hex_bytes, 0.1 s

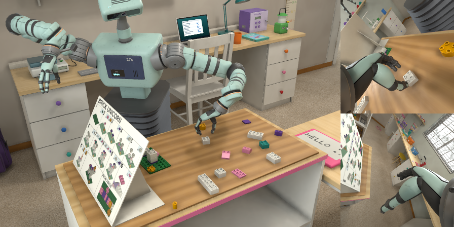R -467 465 1198, -1 100 -3, -20 -3 -98, 81, tips 13 -10 103, 18 89 104, 3 89 105. L 127 731 1273, -3 100 0, 99 3 13, 41, tips 13 -12 104, 21 -66 105, 5 -66 105. Base. Camera 797, -2 45 89, 100 4 0

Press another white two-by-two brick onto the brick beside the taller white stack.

8008008008008008000008008008008008008008008008008008008008008008007D1800800800800800800800800800800800800
